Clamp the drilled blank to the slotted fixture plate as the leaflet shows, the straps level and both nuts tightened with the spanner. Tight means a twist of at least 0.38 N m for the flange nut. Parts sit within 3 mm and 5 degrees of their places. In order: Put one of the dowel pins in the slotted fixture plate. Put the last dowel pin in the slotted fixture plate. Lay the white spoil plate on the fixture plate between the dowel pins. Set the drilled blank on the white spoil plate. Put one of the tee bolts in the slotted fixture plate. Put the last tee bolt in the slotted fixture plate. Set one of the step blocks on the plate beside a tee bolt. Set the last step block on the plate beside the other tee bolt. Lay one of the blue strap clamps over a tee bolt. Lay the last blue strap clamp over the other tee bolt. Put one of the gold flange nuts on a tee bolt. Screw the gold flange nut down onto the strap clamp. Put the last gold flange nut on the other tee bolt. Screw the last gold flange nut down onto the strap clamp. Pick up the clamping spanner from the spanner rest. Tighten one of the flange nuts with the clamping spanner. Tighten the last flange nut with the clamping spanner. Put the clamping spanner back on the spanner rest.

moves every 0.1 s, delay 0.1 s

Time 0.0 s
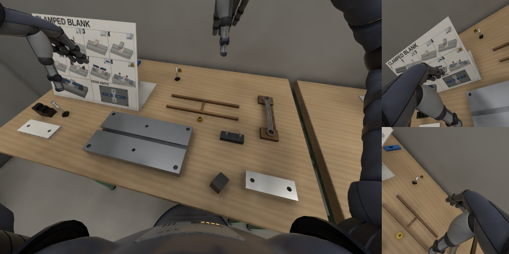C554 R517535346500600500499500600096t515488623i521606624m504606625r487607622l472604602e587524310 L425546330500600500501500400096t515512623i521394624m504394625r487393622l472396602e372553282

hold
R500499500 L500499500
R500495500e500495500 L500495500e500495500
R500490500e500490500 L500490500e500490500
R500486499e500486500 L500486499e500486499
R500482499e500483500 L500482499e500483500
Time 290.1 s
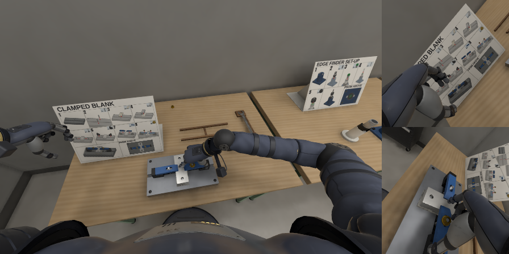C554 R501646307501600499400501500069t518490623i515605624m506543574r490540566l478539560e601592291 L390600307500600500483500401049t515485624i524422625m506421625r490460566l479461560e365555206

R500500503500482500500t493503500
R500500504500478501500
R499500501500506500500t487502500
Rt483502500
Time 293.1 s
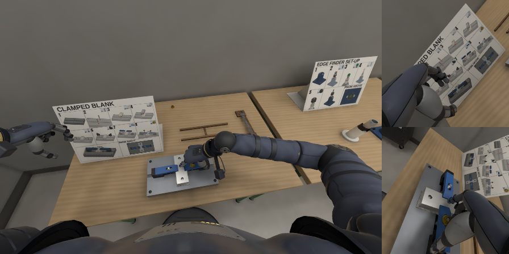C554 R501646306501600498400502509069t513490623i515605624m506543574r490540566l478539560e602592290 L390600307500600500483500401049t515485624i524422625m506421625r490460566l479461560e365555206

R500495502t502498500
R500494502
R500494502
R500494502t501500500
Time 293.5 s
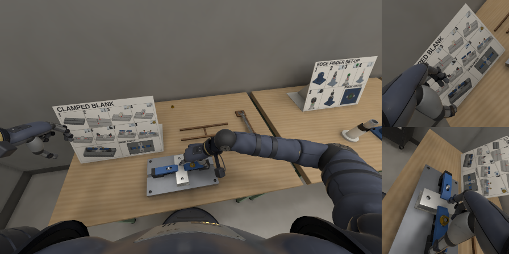C554 R501644307501600498400502508071t514488623i515605624m506543574r490540566l478539560e602591291 L390600307500600500483500401049t515485624i524422625m506421625r490460566l479461560e365555206

R500495502
hold
hold
hold
R500500499500497500500
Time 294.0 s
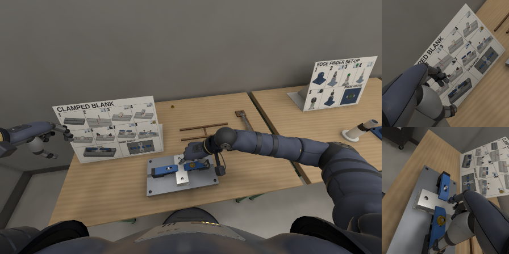C554 R501643308501600498400502509071t515488623i515605624m506543574r490540566l478539560e602591291 L390600307500600500483500401049t515485624i524422625m506421625r490460566l479461560e365555206

R500500499500488500500
R500500500500481501500
R500500501499479501500
R500500501499477501500
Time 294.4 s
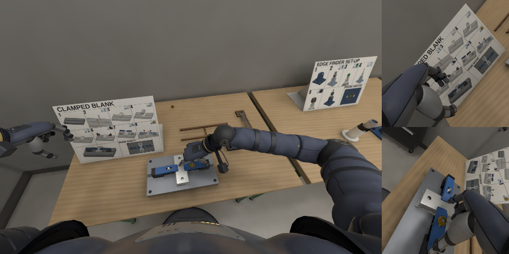C554 R501643308501600498401501489071t515488623i515605624m506543574r490540566l478539560e600589294 L390600307500600500483500401049t515485624i524422625m506421625r490460566l479461560e365555206

R500500500499474501500
R500500500500473501500
R500499500500473501500
R501500500499473501500
